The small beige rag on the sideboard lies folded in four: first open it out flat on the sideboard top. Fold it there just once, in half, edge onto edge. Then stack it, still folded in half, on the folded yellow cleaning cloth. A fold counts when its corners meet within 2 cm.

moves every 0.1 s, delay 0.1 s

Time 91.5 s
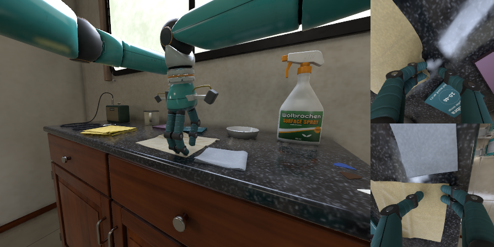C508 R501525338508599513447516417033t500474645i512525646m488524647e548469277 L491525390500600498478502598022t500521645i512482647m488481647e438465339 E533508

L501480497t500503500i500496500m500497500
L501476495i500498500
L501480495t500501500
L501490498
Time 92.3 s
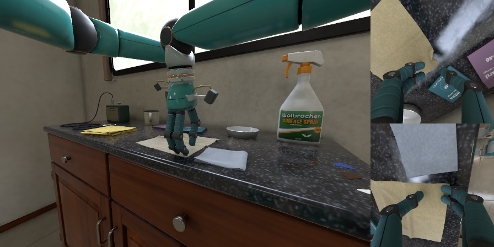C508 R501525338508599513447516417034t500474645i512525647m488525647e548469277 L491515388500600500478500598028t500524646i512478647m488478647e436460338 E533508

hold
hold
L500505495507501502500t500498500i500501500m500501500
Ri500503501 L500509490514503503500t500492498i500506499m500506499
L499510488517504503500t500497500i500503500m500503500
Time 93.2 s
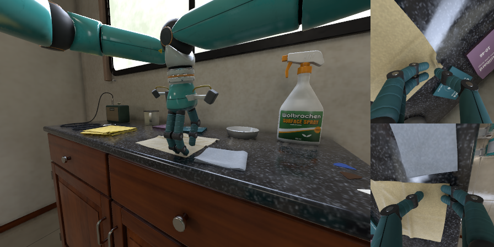C508 R501525338508599513447515417034t500474645i512525647m488525647e548469277 L491520382495595532486467593004t500509641i512488644m488488644e426459336 E533508

L500513501503501500500t500510504e500501500
L500512503
Ri500503502 L499507505
L498504509
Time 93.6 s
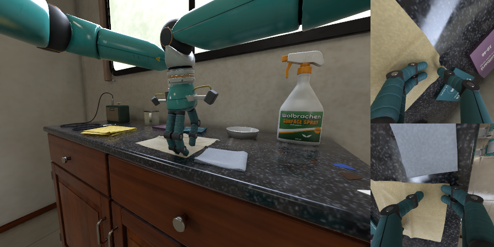C508 R501525338508599513447516417034t500474645i512525647m488525647e548469277 L491525382495593537487462592019t500519645i512482647m488483647e424460335 E533508

Rm500504501 L498502515
Ri500503501 L498502517
Rm500503501 L498502517
L498502516
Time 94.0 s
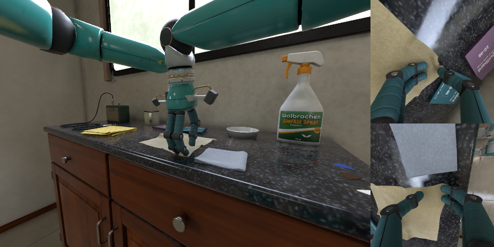C508 R501525338508599513447515417033t500474645i512524647m488525647e547469277 L490526388495593537487463592019t500519645i512482646m488482646e426461336 E533508

L497502515
Rm500503501 L497502515
L497502516
Ri500504501 L498502515
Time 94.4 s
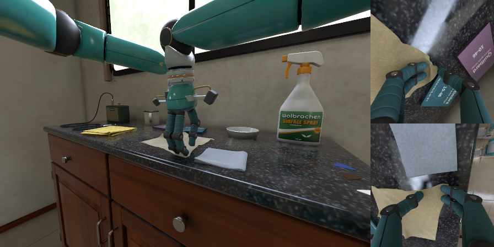C508 R501525338508599513447516417033t500474645i512524647m488525647e547469277 L490525394495593537487463592020t500519645i512482647m488481647e427462337 E533508

L498502515
L498502515m500501500
L498501514t500501500i500499500m500500501
R500501500 L498495510500500500500
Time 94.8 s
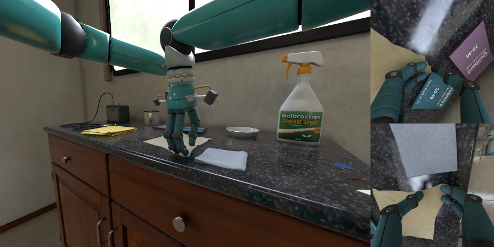C508 R501525338508599513447516417033t500474645i512524647m488524647e547469277 L489525400495593537487463592021t500519645i512480647m488482647e430463337 E533508

R500498500 L499487505498501500500t500505500i500498500m500496500
R500489500 L498482496495507502500t500506500i500497500m500494499
R501481500i500502500m500501500 L499478488493513504500
R503479502500501501500i500498499m500498499 L497479483492515504500m500497500
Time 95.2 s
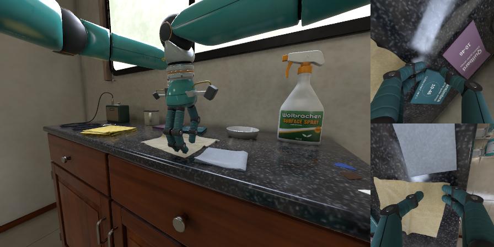C508 R501522338508599513447516417036t500474645i512527648m488527648e547468276 L488519400496595532494468594030t500524645i512477647m488477647e430461337 E533508

R505482505499501502500 L496482482492516503500
R506484507499501503500m500498499 L494485481491517503500
R507485508500502503500 L493486480491516503500
R509486510500502503500i500499500m500499500 L491488479491516502500
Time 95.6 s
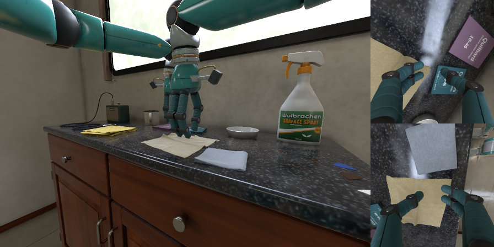C508 R503514340505599512445513418034t500474645i512526647m488525646e548464276 L486512391497598521520480596033t500525645i512475647m488475647e428457336 E533508

R510489511499501503500 L490492479492517501500
R510492513499501503500 L488495479492517501500
R510494514500501503500 L487497478491516501500
R511497515500501503500 L487500478491516500500e486495493
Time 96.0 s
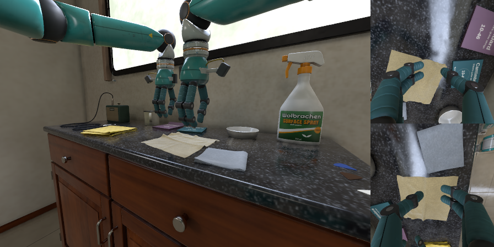C508 R507509345501599511443509419033t500474645i512525647m488525647e546462276 L481508381499600509544492590033t500525645i512475647m488475647e422456334 E533508

R510499514500501503500 L487502480492515500500
R506499509 L492501488495510500500
hold
hold
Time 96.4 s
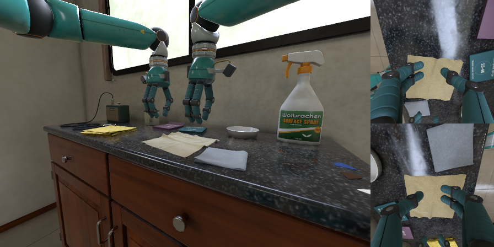C508 R511508350497599511441507419033t500474645i512525647m488525647e542461276 L477508374500600500559500581033t500525645i512475647m488475647e417454331 E533508

hold
hold
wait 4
R500510501498502502500 L505511501500502500500
R499519502496505504500 L510521501499505500500
